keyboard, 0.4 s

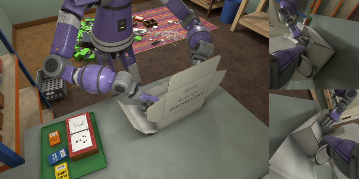R 61 645 419, 17 84 -51, 89 9 44, 0, tips 18 38 124, 26 50 126, 6 50 124, -10 43 56. L 260 645 554, 24 88 -42, 87 0 50, 13, tips 14 -36 122, 21 -64 125, 4 -64 126, -13 -63 121. Base. Camera 677, -2 74 67, 100 3 0

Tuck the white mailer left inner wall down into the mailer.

R> thumb -1 0 -1 index -1 -3 -2 L> f2 x13 thumb 1 -2 -1 index 1 3 -1 middle 0 3 -1 ring 0 1 0
